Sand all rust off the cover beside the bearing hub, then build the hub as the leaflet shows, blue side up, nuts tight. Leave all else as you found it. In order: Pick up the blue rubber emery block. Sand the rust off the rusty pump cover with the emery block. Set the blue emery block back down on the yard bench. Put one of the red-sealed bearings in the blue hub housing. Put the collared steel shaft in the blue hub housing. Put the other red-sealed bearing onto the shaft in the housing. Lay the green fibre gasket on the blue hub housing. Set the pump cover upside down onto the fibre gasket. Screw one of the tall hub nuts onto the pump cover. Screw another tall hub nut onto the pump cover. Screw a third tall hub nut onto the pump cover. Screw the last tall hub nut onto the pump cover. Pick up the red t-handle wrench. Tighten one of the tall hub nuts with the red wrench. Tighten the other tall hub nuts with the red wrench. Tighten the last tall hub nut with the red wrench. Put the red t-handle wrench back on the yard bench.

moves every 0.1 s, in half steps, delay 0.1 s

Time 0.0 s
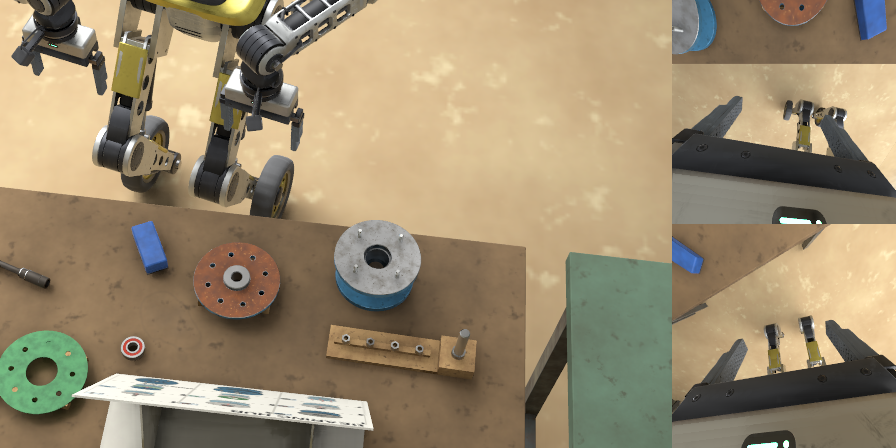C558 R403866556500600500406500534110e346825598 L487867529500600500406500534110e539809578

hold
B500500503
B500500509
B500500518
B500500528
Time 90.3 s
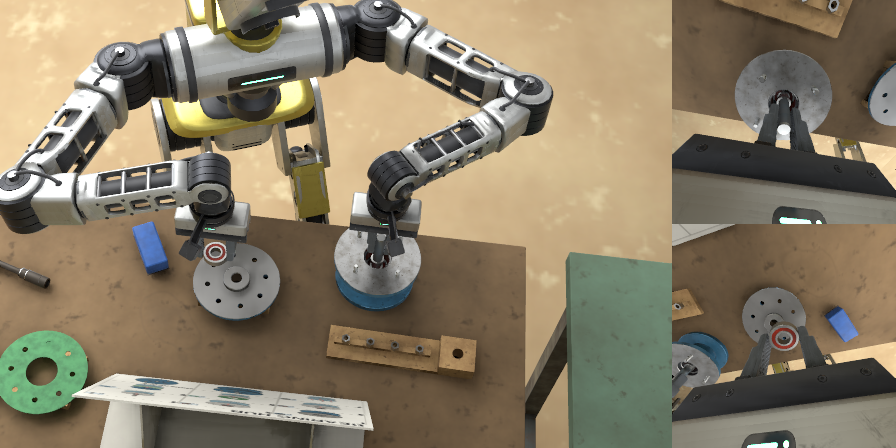C558 R468878476500600501401500513039e398841478 L537890487500600500401500513016e595844530

L500506500
L500506500
L500508500
L500508500
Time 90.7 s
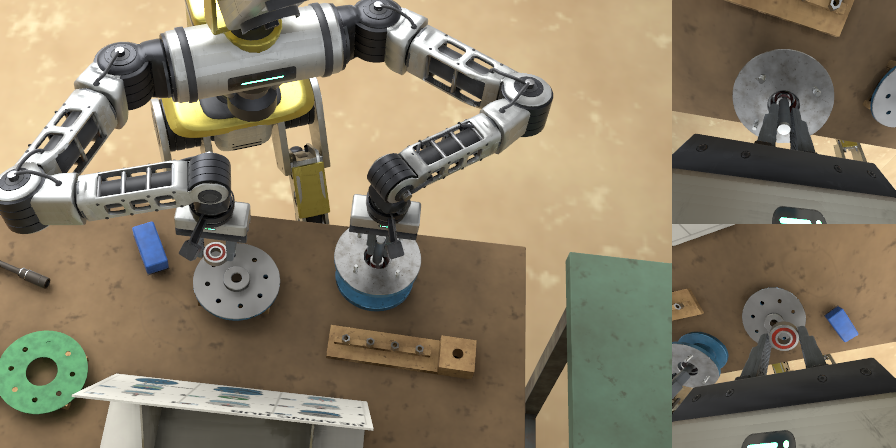C558 R468878476500600501401500513039e398841478 L537892487500600500401500513016e595844530

L500508500
L500508500
L500508500
L500508500
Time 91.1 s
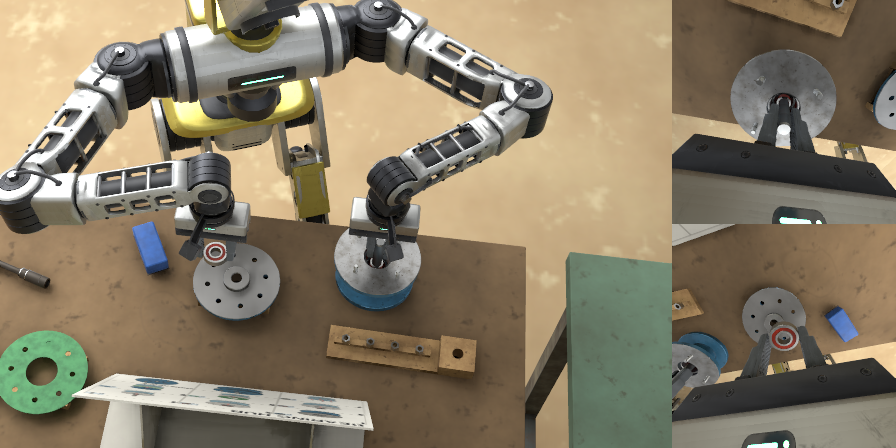C558 R468878476500600501401500513039e398841478 L537894487500600500401500513016e595845530

L500500500
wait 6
L500502500
L500506500
L500510500
L500512500
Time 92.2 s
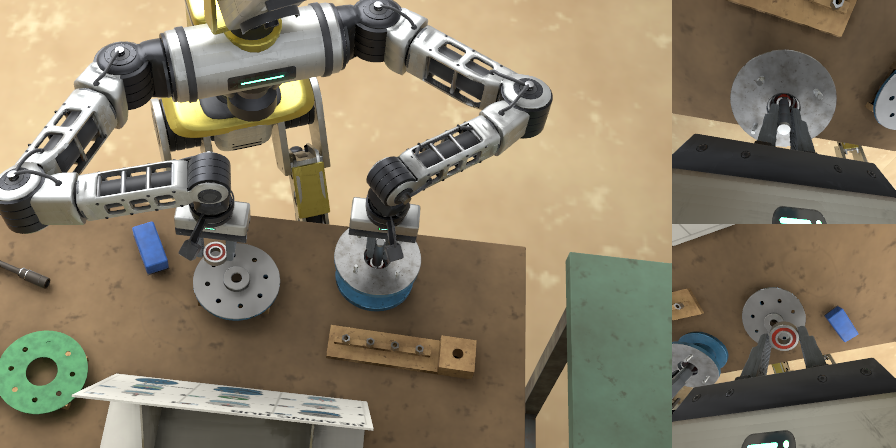C558 R468878476500600501401500513039e398841478 L537894487500600500401500513016e595845530

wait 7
L500502500
L500504500500500500529
L500506500
hold
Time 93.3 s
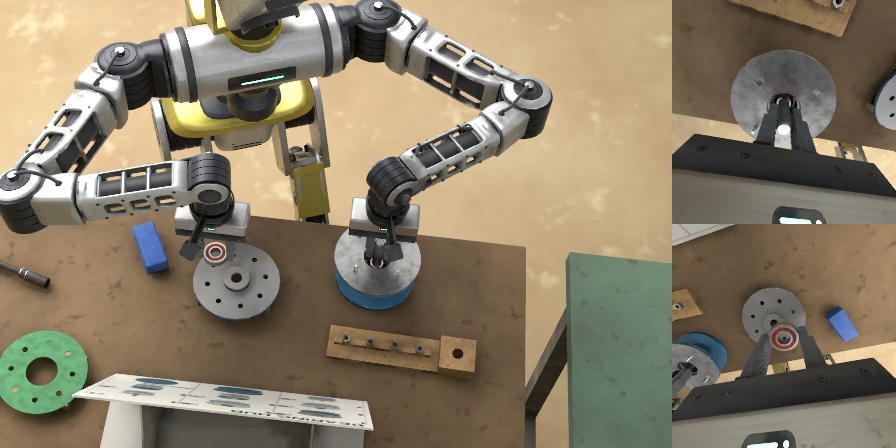C558 R468878476500600501401500513039e398841478 L537894487500600500401500513034e595845530

hold
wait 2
L500496500
L500482500
L500464500
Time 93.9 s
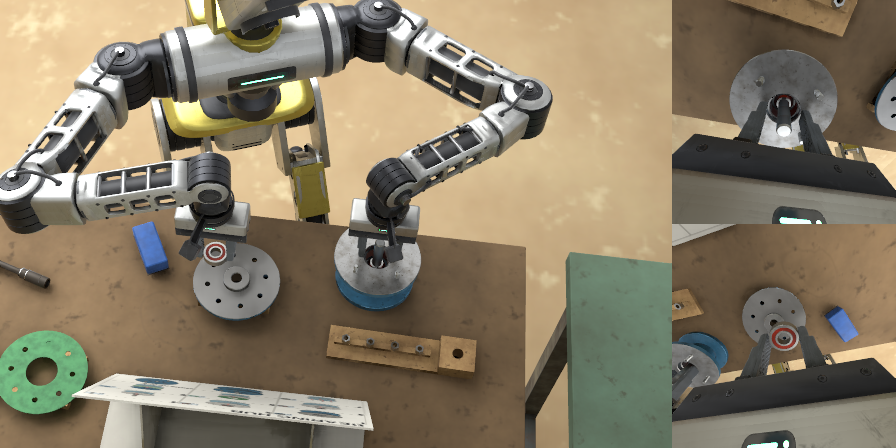C558 R468878476500600501401500513039e398841478 L537894487500600500401500513045e595845530

L500448500
L505440497
L523448497500498500500
L546464497500496500500
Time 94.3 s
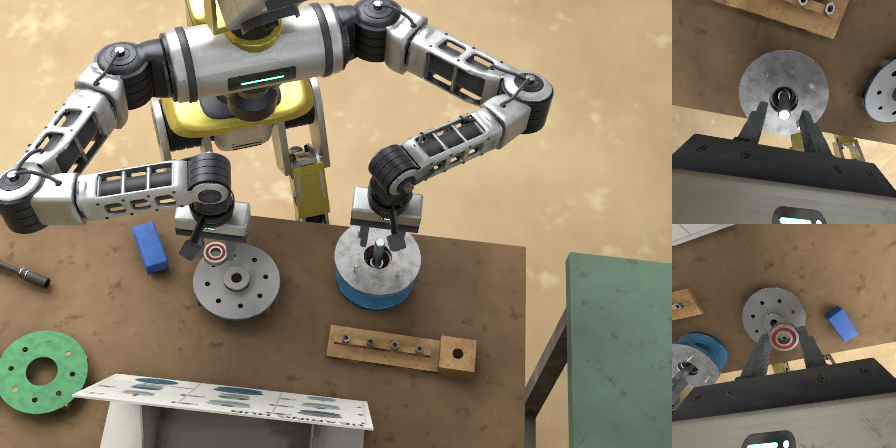C558 R468878476500600501401500513039e398841478 L538883486500600500401500513045e595840530

L567480496500494500500
L578490494500494500508
L582496491500492500500
L584496492500492500508
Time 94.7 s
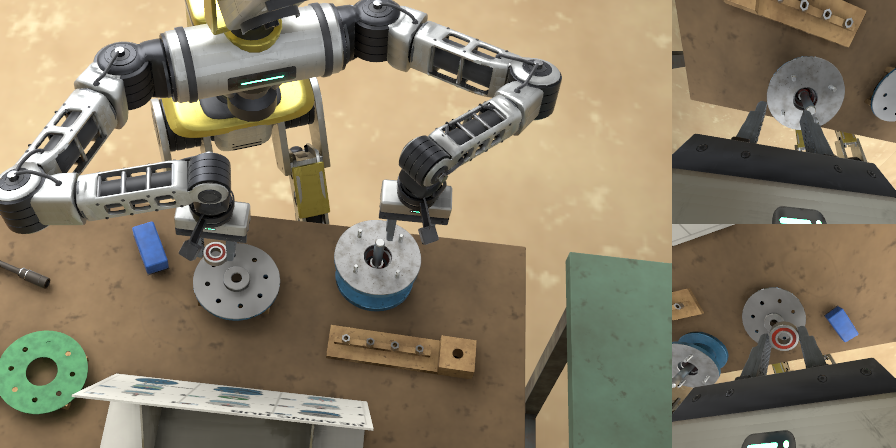C558 R468878476500600501401500513039e398841478 L550879485500600500400500509053e599840536

L584494494500492498500e520498538
L581492495500492498508
L581492495500494500500
L582492493500494500508
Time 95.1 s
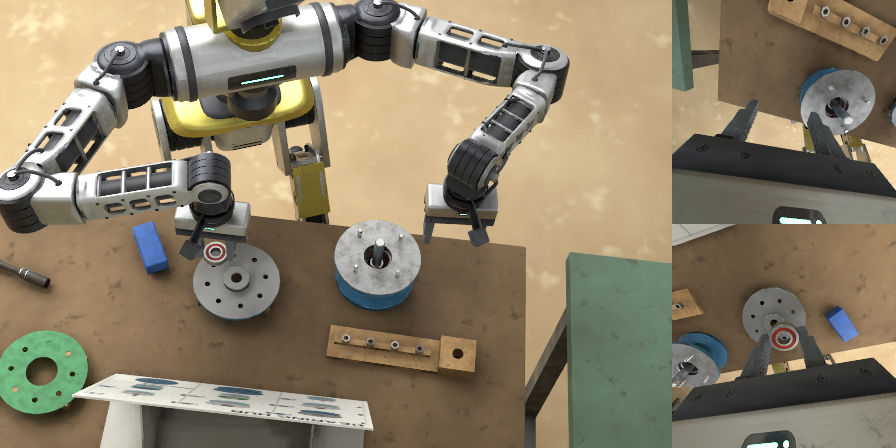C558 R468878476500600501401500513039e398841478 L568877484500600500400500503069e603841544

L584494494500492498500
L582494493500492498508
L584494494500492500500
L582494493500492500500
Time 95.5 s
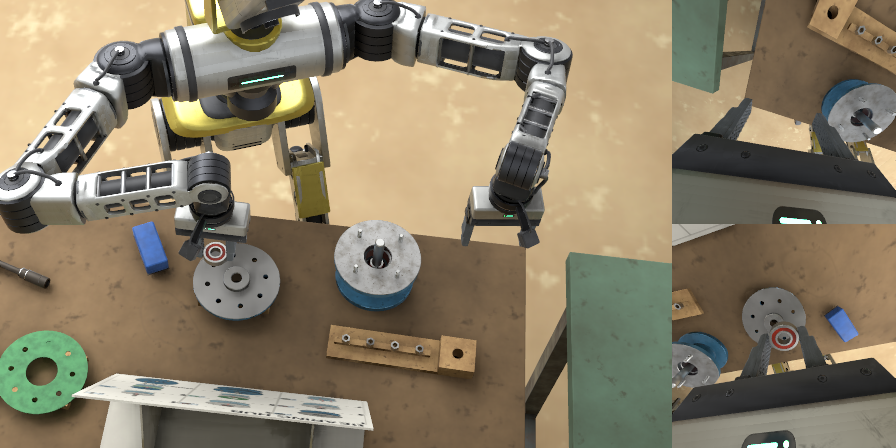C558 R468878476500600501401500513039e398841478 L586876483500600500400500498085e605842549

L574494493
L561496494499496498500
L546498497499496498500e500492502
L532498497500496500500
